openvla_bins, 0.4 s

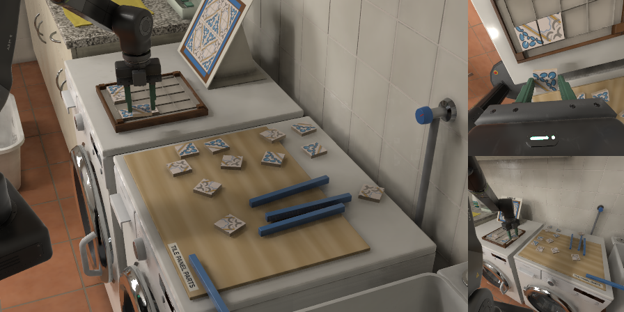R -238 -129 1771, 1 85 53, 98 -11 16, 48. Base. Camera 928, -1 -84 -54

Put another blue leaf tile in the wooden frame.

120 93 191 127 112 117 88 128 128 128
